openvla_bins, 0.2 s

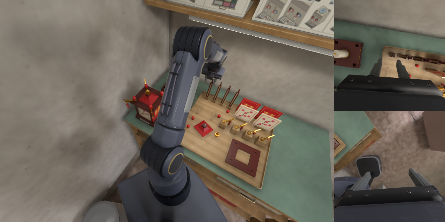R 545 467 131, 0 57 82, 47 72 -51, 110. L 266 -189 862, 15 30 94, 89 38 -26, 40. Base. Head 62 55. Camera 793, 0 -57 -82

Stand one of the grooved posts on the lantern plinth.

128 128 128 128 128 128 255 135 130 136 129 133 133 94 128 128 128 128 128
